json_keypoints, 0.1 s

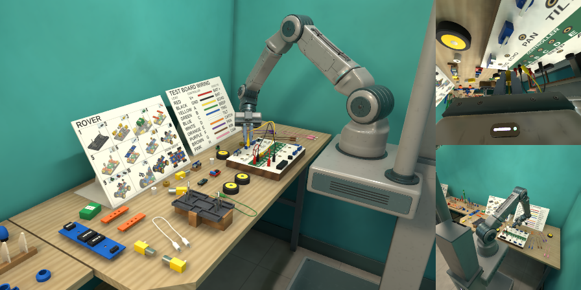R 492 -21 96, -36 60 -71, -87 -50 2, 11. Base. Camera -73 1168 609, 47 -80 -38, -85 -52 2
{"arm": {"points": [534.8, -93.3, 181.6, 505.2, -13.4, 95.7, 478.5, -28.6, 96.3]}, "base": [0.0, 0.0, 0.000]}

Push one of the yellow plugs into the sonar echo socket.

{"arm": {"points": [534.8, -93.1, 163.7, 500.8, -15.9, 77.7, 483.1, -26.0, 78.1]}, "base": [-0.1, 0.0, -0.001]}
